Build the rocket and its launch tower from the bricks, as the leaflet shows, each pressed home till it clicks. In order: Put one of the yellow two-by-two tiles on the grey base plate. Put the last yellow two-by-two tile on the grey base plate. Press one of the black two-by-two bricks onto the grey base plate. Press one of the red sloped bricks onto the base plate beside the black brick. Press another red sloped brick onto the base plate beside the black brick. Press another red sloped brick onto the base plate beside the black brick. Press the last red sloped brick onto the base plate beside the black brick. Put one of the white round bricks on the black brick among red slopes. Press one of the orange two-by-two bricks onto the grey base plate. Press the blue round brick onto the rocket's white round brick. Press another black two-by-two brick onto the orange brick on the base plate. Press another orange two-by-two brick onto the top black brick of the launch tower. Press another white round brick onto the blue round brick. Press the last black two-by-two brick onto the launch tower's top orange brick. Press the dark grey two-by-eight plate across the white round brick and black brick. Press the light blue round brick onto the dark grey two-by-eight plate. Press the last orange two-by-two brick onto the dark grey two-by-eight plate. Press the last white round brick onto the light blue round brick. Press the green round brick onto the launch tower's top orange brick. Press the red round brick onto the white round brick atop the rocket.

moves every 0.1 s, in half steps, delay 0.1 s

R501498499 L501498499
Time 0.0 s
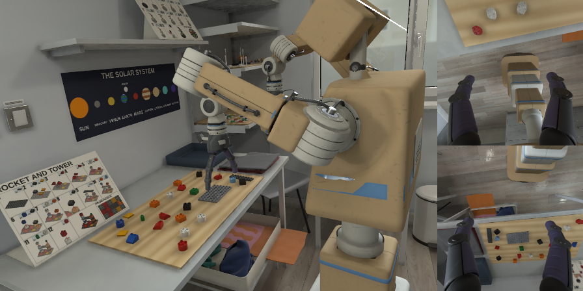C515 R550565532498600498439497421126t500426646i500574647e604485546 L494585471502600504561496579126t500575646i500426647e488502422

B500499503
B500496513
B501491525
B502486538
B502482550
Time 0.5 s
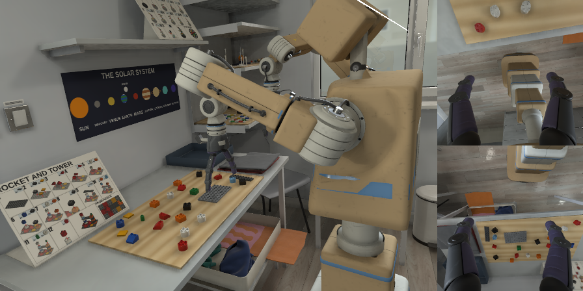C515 R547565532498600498443497418126t500426646i500574647e601485548 L494585468501600505557495582126t500575646i500426647e489502420

B503479561
B503476569
B504473576
B504472580
B504471581
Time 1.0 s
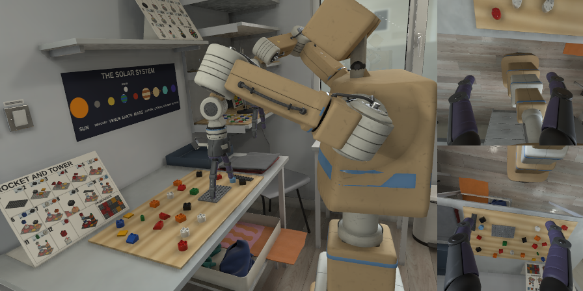C515 R531565530498600498463497407126t500426646i500574647e582485558 L495585456500600505536495593126t500575646i500426647e501502408

B504471581
B504473577
R503496497 L503498497 B504475573
B503477566
B503481554
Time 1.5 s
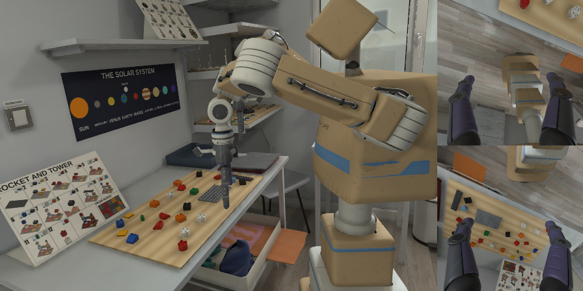C515 R513565523499600497492497400126t500426646i500574647e551485564 L501585441499600505507496600126t500575646i500426647e522502396

B502484544
B501488533
B501493519
B500497508
B499499508
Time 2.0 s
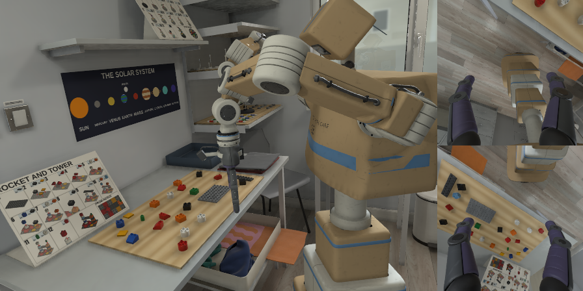C515 R508565519500600497502497400126t500426646i500574647e541485564 L503585437498600504497496600126t500575646i500426647e529502394

B497498516
B496495525
B494493535
B492492545
B491491554
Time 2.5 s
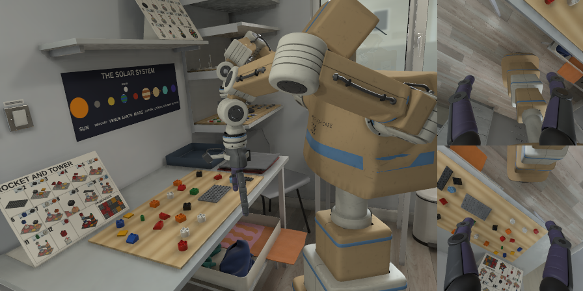C515 R506565514500600497511497401126t500426646i500574647e536485562 L509585431498600504489496599126t500575646i500426647e536502392

B490489561
B489487569
B488486575
B488486577
B487485581
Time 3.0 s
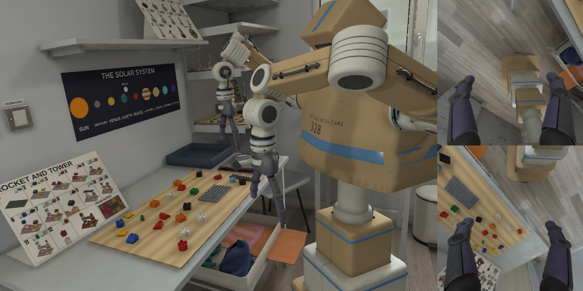C515 R504565496501600497536497407126t500426646i500574647e519485549 L528585416497600504463495593126t500575646i500426647e566502386

B486484585
B486484586
B487484585
B487484585
B487485581
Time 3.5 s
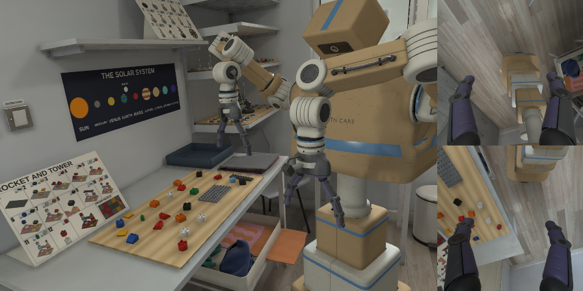C515 R506565477501600497560497420126t500426646i500574647e508485535 L551585407496600503439495579126t500575646i500426647e593502388

B488486578
B488487574
B489487568
B490489559
B492490552
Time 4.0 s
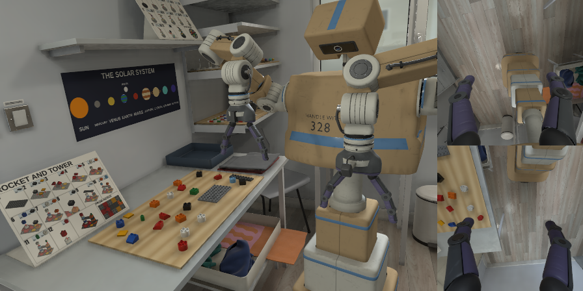C515 R513565460502600498579497439126t500426646i500574647e500485516 L575585405495600502421495561126t500575646i500426647e622502397

B493492544
B494494534
B496496524
B498497515
hold
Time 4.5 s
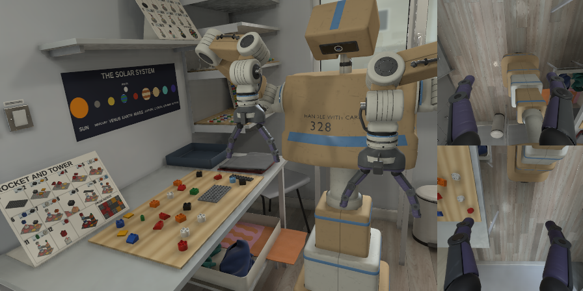C515 R518565453502600498586497450126t500426646i500574647e497485505 L587585406495600501413495550126t500575646i500426647e636502406

hold
hold
hold
R487506513500508500500t500509500i500491500e493502508
R467518523500520500500t500512500i500488500e483504521
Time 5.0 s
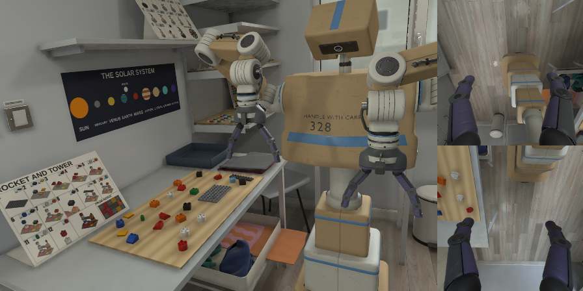C515 R518565453502600498586497450126t500426646i500573647e497485505 L587585406495600501413496549126t500575646i500426647e636502406

R440534537500538500500t500511500i500489500e463516534
R420544550500552500500t500508499i500490499e448532544
R411550555500564500500t500506500i500489500e441542548
R406552558500574500500t500505500i500489500
R412550556501576502500t500506500i500488500
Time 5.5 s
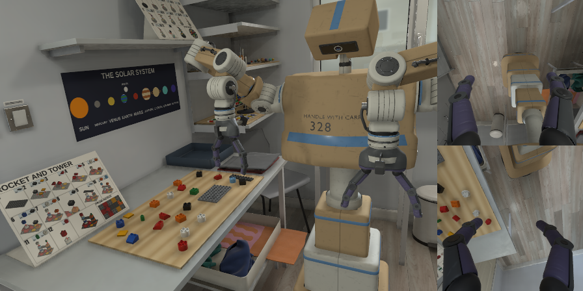C515 R499576463502600497557497418095t500442646i500554647e487491515 L587585406495600501413496550126t500575646i500426647e636502406

R415548554500576503500t500507500i500489500
R414548555500580503500t500508500i500489500
R412546556501580502500t500508500i500488500e471544548
R412546556501576502500t500508500i500488500
R411548555500572503500t500508500i500489500
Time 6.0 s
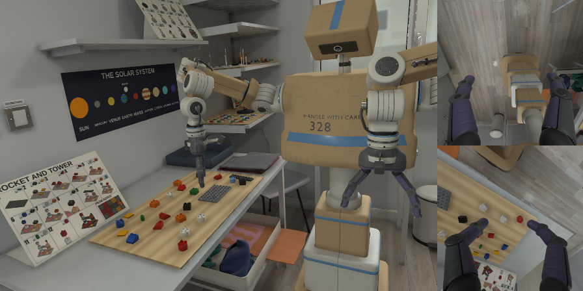C515 R475589477500600497492497400067t500454646i500537647e476504529 L587585406495600501413496550126t500575646i500426647e636502406

R417544550501560504500t500508500i500495500
R427536542502546503500t500511500i500496500
R447524529500530503500t500512500
R468514517500516503500t500507499i500486497
R486506511500506503500t500504500i500499500
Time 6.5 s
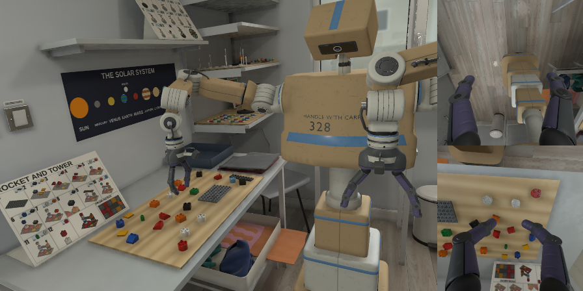C515 R456600488499600498451498413042t500469646i500528647e472513538 L587585406495600501413496550126t500575646i500426647e636502406

Ri500502500
R503496500
hold
hold
hold
R506494501
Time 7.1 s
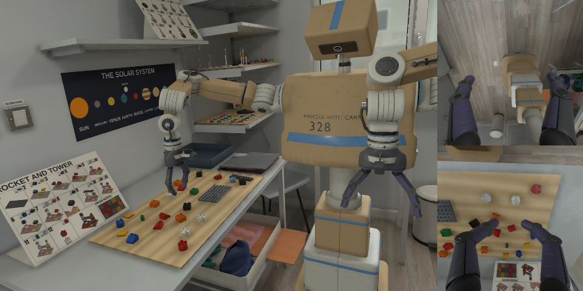C515 R455600489498600498450497414040t500472646i500528646e472514539 L587585406496600501413496550126t500575646i500426647e636502406

R506492501
hold
hold
R493490511
R477488523500498500500
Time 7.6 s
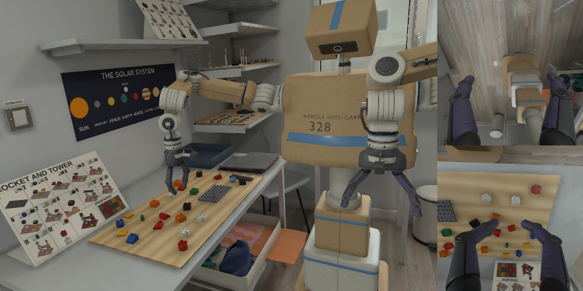C515 R455600489498600498450497413040t500472646i500528646e472514539 L587585406496600501413496550126t500575646i500426647e636502406

R455508543502492503500
R436536558503484508500
R425554569504478512500e492544522
R423558570505474513500e493552526
R421560575505472516500e494556525
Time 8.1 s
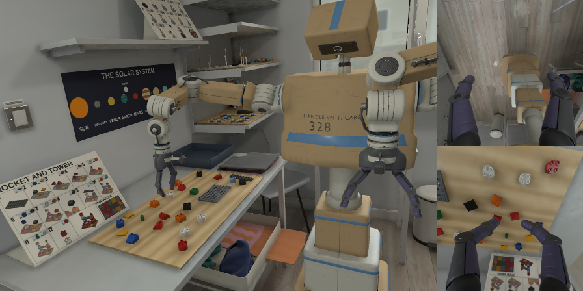C515 R438609503493600500463497407040t500472646i500528646e471522546 L587585406495600501413496550126t500575646i500426647e636502406

R422560572504470518500e497552525
R422560572504472518500e499550524
R422558572504474518500e499544518
R429552568502476516500e500538510
R439540555501482512500e500528497
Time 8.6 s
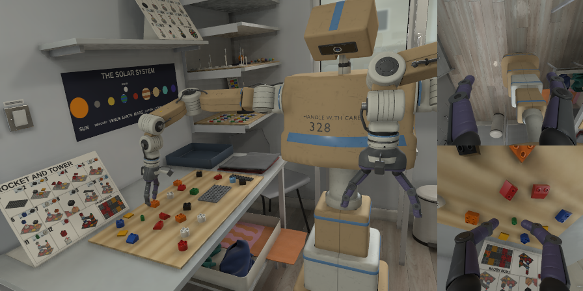C515 R418624521481598500487497401040t500472646i500528646e471534551 L587585406496600501413496550126t500575646i500426647e636502406

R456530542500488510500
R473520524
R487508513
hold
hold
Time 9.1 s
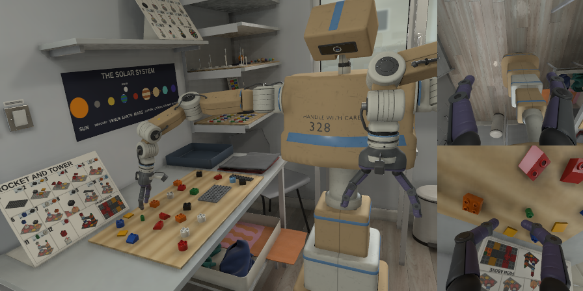C515 R410630528477597499492497400040t500472646i500528646e471537551 L587585406495600501413496550126t500575646i500426647e636502406

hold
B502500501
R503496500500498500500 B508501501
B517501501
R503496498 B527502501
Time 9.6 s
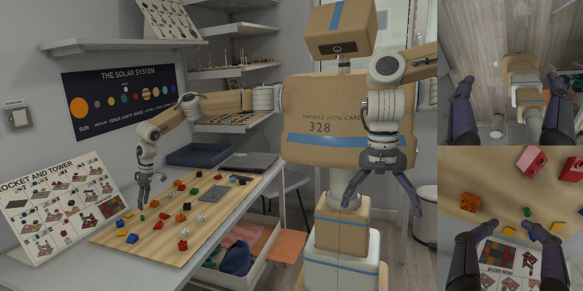C515 R410630526477597499493497400040t500472646i500528646e470537549 L586585405495600501413496549126t500575646i500426647e636502405

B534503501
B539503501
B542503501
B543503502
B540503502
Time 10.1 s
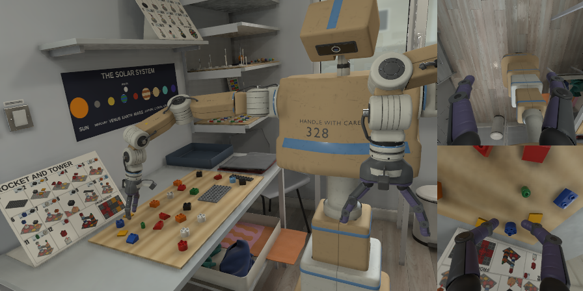C515 R401630507477597499493497400040t500472646i500528646e462537533 L578585387496600501413496549126t500575646i500426647e629502389

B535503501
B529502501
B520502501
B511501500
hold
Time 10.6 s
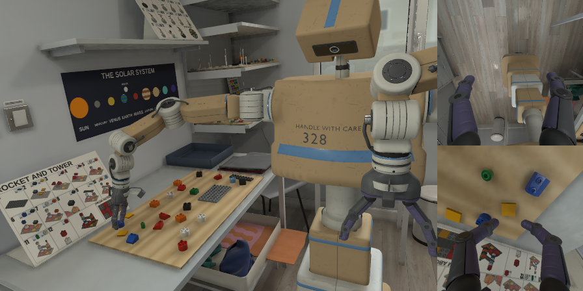C515 R395630493477597499494497400040t500472646i500528646e455537518 L572585373496600501413496549126t500575646i500426647e623502374

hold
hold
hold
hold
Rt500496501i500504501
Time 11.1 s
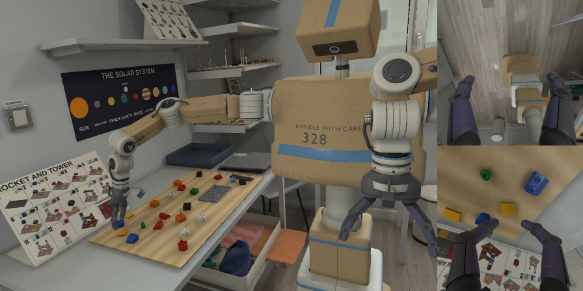C515 R395630493477597499494497400040t500472646i500528646e455537517 L572585373496600501413496549126t500575646i500426647e622502374

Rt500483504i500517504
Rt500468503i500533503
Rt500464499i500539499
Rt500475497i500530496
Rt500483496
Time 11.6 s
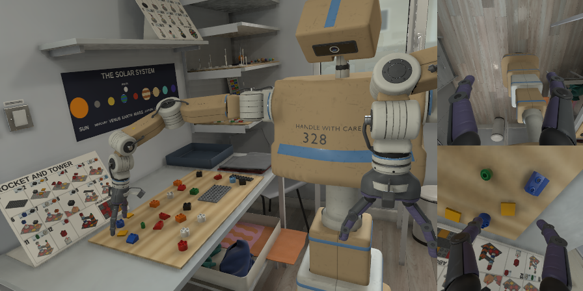C515 R395630493477597499494497400112t500436649i500564650e455537517 L572585373495600501413496549126t500575646i500426647e622502374

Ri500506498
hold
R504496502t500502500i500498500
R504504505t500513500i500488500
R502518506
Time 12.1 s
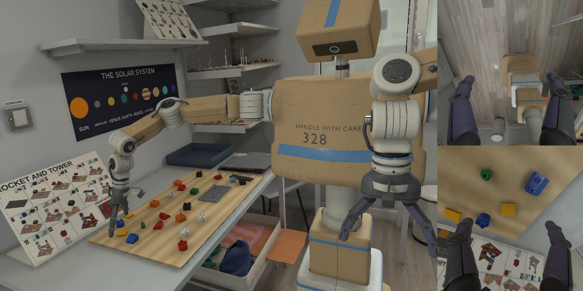C515 R395630493477597499494497400126t500426646i500572647e455537517 L572585373496600501413496549126t500575646i500426647e622502374

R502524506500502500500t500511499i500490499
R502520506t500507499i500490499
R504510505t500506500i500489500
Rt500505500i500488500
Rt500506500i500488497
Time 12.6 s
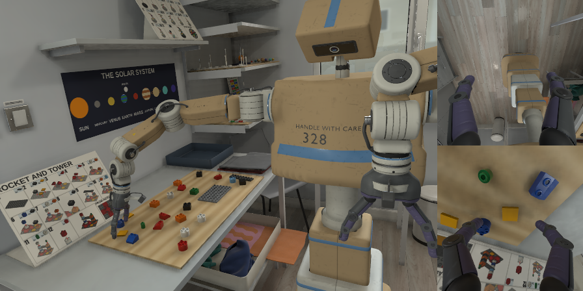C515 R395635494477597499493497400093t500443646i500553647e455539515 L572585373496600501413496549126t500575646i500426647e622502374

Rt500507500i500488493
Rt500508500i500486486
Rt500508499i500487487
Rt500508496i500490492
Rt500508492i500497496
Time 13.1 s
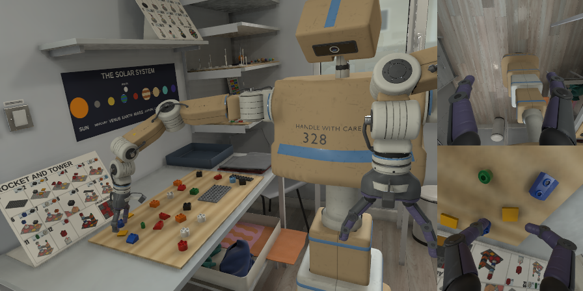C515 R395635494477597499493497400060t500454645i500531632e455539516 L572585373496600501413496549126t500575646i500426647e622502374

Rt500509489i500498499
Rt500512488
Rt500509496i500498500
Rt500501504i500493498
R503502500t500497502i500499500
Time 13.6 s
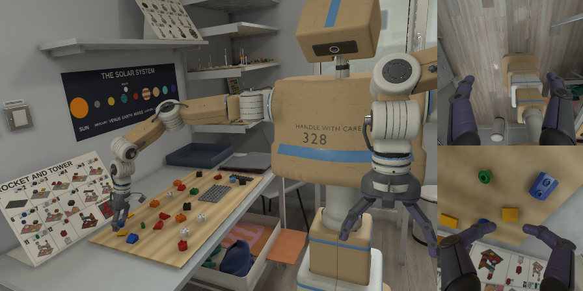C515 R395635494477597499493497400041t500469634i500526630e455539516 L572585373496600501413496549126t500575646i500426647e622502374

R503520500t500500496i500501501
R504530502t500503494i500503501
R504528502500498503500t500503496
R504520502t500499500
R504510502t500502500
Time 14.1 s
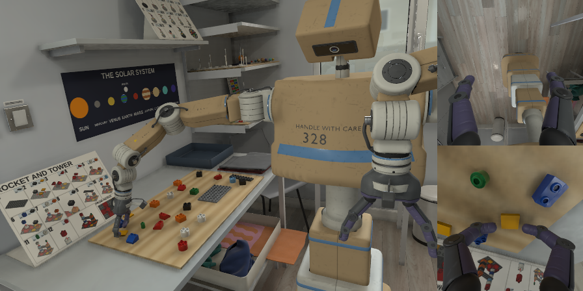C515 R395642495476597499494497400041t500470630i500527631e455542514 L572585373496600501413496549126t500575646i500426647e622502374

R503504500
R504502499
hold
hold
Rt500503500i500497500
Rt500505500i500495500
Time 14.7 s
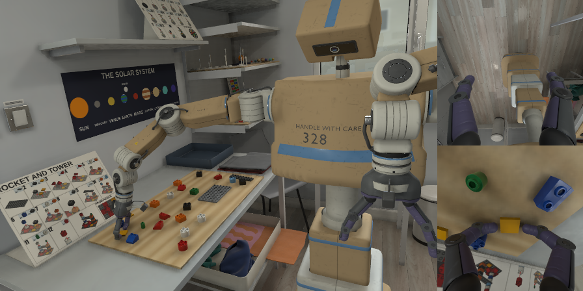C515 R395643494476597498494497400039t500472630i500527630e455543513 L572585373495600501413496549126t500575646i500426647e622502374

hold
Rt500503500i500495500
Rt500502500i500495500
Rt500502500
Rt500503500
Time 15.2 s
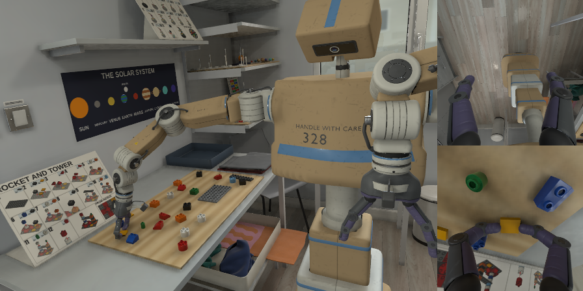C515 R395643494476597498494497400026t500478630i500520630e455543513 L572585373496600501413496549126t500575646i500426647e622502374

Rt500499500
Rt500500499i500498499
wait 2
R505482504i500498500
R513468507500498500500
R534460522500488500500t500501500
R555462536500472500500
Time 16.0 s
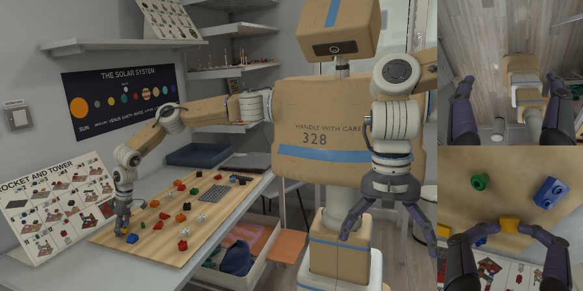C515 R396641495476597498494497400025t500477630i500519630e455541516 L572585373496600501413496549126t500575646i500426647e622502374

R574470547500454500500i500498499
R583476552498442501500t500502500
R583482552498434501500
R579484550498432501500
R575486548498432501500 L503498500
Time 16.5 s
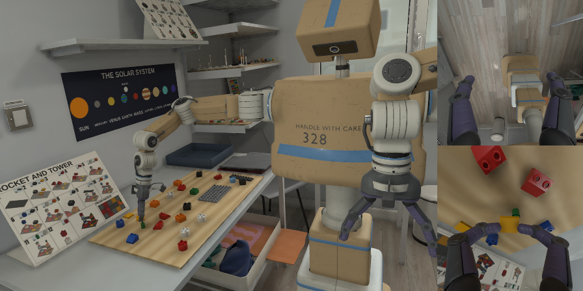C515 R413634506477597489534497406025t500477630i500519630e467539544 L572585373496600501413496549126t500575646i500426647e622502374

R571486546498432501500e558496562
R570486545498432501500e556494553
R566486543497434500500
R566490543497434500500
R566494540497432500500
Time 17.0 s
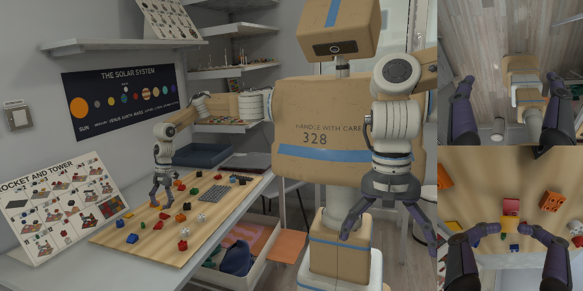C515 R432631517486596476581497442025t500478630i500519630e483537560 L572585373496600501413496549126t500575646i500426647e622502374

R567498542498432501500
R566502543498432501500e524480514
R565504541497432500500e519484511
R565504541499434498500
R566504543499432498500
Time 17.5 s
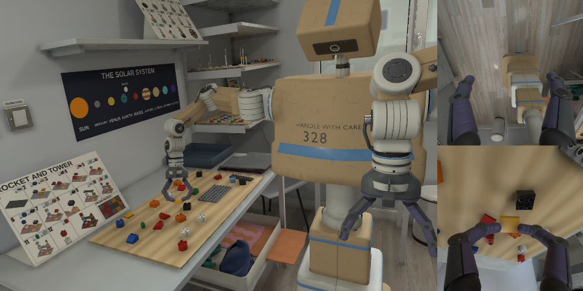C515 R450631528502596471600497498025t500478630i500519630e491531565 L572585373495600501413496549126t500575646i500426647e622502374

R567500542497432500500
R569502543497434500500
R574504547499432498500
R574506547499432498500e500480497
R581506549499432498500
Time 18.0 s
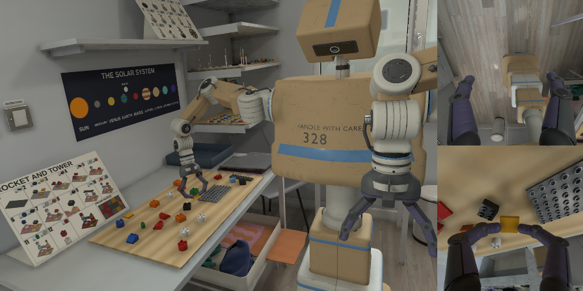C515 R469633541520595477580497559025t500478630i500519630e493523565 L572585373496600501413496549126t500575646i500426647e622502374

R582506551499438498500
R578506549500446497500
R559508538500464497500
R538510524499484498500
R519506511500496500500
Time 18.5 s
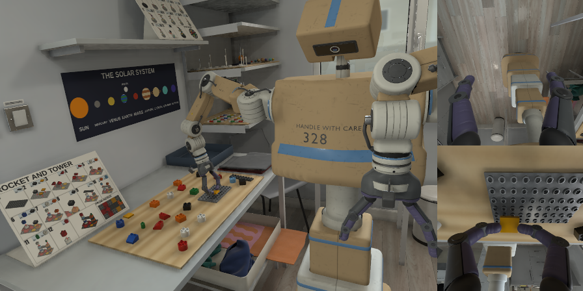C515 R486635552530595487548497588025t500478630i500519630e494519565 L572585373495600501413496549126t500575646i500426647e622502374

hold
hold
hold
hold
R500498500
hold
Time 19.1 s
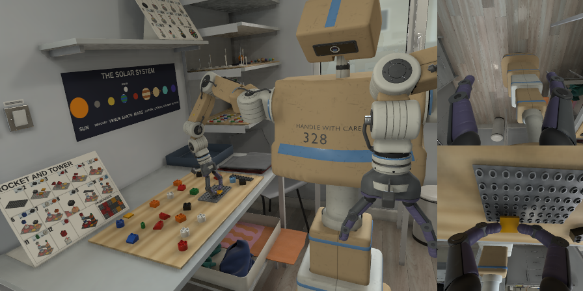C515 R488636554530595488546497589025t500478630i500519630e495520565 L572585373496600501413496549126t500575646i500426647e622502374

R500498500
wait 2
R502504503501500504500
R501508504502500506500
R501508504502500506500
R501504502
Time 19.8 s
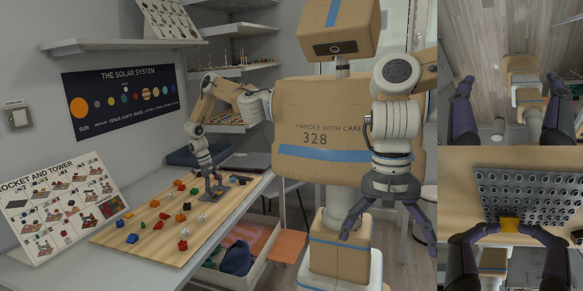C515 R487638554528595489546497589025t500478630i500519630e495520566 L572585373496600501413496549126t500575646i500426647e622502374

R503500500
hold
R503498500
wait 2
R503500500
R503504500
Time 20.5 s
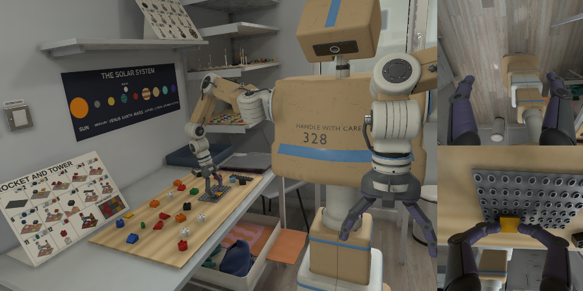C515 R487639554527596489546497589025t500478630i500519630e495521566 L572585373496600501413496549126t500575646i500426647e622502374

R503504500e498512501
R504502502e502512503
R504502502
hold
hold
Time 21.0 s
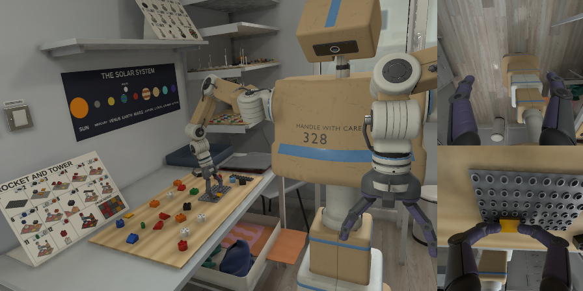C515 R488640554527596489546497589025t500478630i500519630e496523566 L572585373495600501413496549126t500575646i500426647e622502374

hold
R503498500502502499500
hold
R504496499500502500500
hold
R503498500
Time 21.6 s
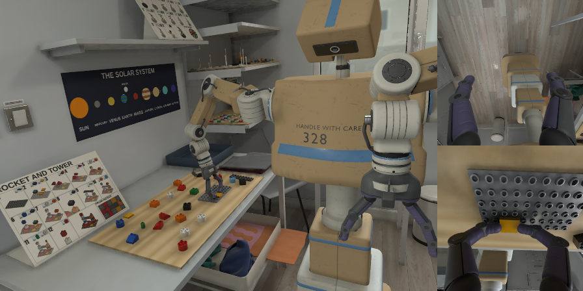C515 R488640554527596489547496588025t500478630i500519630e496523566 L572585373496600501413496549126t500575646i500426647e622502374

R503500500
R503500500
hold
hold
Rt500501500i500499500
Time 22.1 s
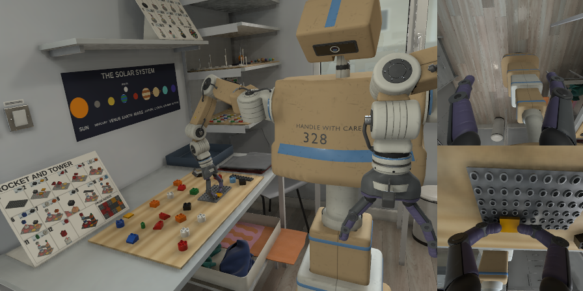C515 R488640554527596489547497588025t500478630i500519630e496523566 L572585373496600501413496549126t500575646i500426647e622502374

Rt500501500i500501500
Rt500493501i500508500
Ri500508500
Rt500495499
Rt500499499
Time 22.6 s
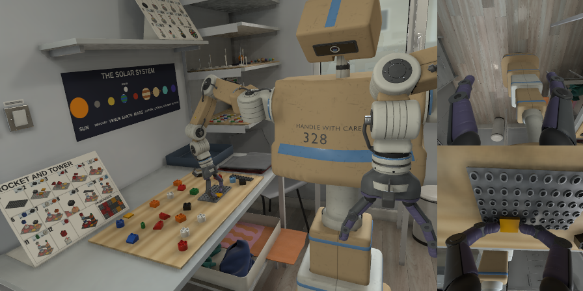C515 R488640554527596489547497588035t500473631i500525630e496523566 L572585373496600501413496549126t500575646i500426647e622502374

hold
hold
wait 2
R497478500
R488460497501500502500
R456458489503500508500
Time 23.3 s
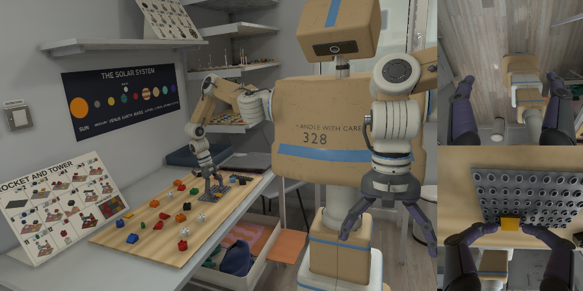C515 R487638554527596489547496588039t500472630i500527630e496522566 L572585373496600501413496549126t500575646i500426647e622502374

R421466480507502512500
R399480474508502517500
R390492471509502518500
R387498471510502520500e456520479
R387498471513504523500e452526474
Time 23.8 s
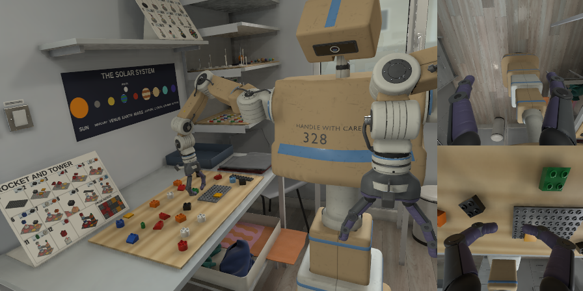C515 R464633548515599495549497587039t500472630i500527630e489518562 L572585373496600501413496549126t500575646i500426647e622502374

R390498471514504525500e452526471
R391498473514502525500
R385498472512502526500
R388498473512502526500
R385498472514504525500
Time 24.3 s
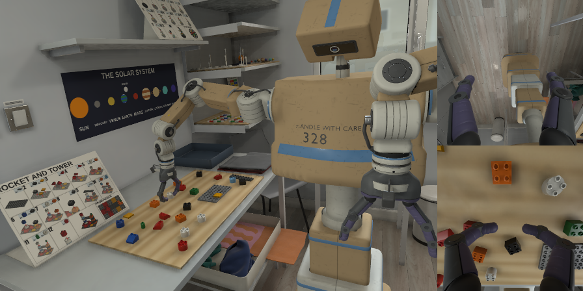C515 R433633542495600506552497585039t500472630i500527630e477525554 L572585373495600501413496549126t500575646i500426647e622502374

R386500474513504523500
R388500475514502522500
R390498476513502520500
R399498477512502519500
R416498479509500515500
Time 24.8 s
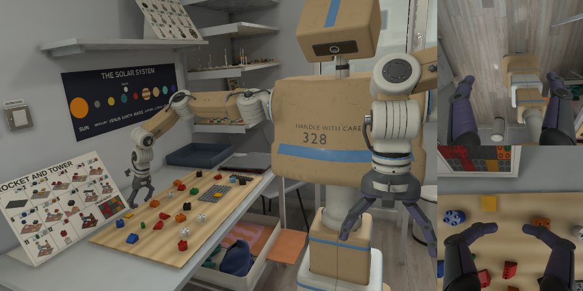C515 R404634535479596517555497584039t500472630i500527630e464534540 L572585373495600501413496549126t500575646i500426647e622502374

R439500486506500511500
R464502492
R486500498
hold
hold
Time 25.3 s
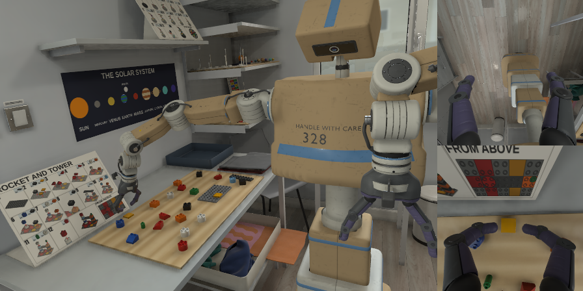C515 R392635532474594520555498583039t500472630i500527630e459541528 L572585373495600501413496549126t500575646i500426647e622502374

hold
hold
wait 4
R508516497500494500500t500503500i500498500
R508534494500490500500
R505536494500492500500
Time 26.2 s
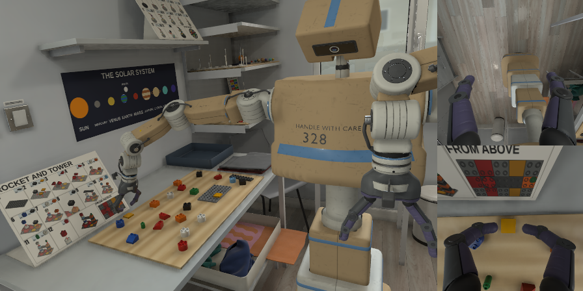C515 R392636532473594520554498584038t500473630i500527630e459541528 L572585373495600501413496549126t500575646i500426647e622502374

R503524498t500499500
R504514499t500499500
R503508500
R503502500
R503500500
